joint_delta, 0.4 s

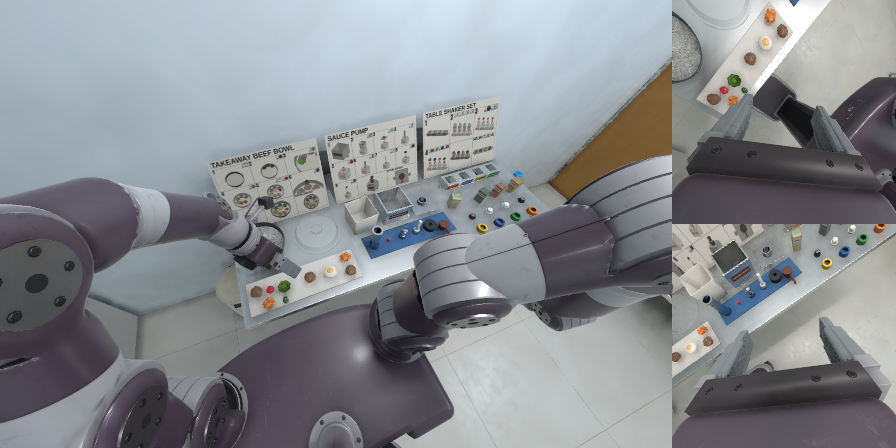R joints 111 7 25 131 79 42 25, 101 -491 301, 58 -32 -75, -48 -88 1, 94. L joints -24 5 10 129 38 39 115, 292 -7 345, -9 -38 -92, -84 -46 27, 83. Torso joints 880. Base. Camera 5 -28 884, 52 -22 -83, -38 -92 0

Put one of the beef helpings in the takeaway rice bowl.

L438578567439633412356470 B500500500
